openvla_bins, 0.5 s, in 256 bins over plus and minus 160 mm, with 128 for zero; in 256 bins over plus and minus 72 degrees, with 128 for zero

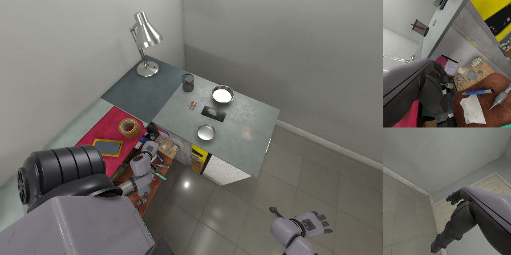R 520 429 625, 51 56 66, 82 -54 -18, 96, tips 15 -12 123, 26 105 124, 5 106 125, -16 106 122, -40 102 103. L -234 144 830, -31 29 91, -38 83 -40, 15, tips 15 -26 108, 23 -67 109, 5 -43 74, -11 -40 66, -27 -37 59. Base. Camera 967, 0 -44 -90

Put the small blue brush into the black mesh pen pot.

128 128 128 128 128 128 255 128 128 128 128 128 128 128 128 128 128 128 128 128 128 128 110 147 198 130 137 128 40 128 128 128 128 128 128 128 128 128 128 128 128 128 128 128 128 128 128
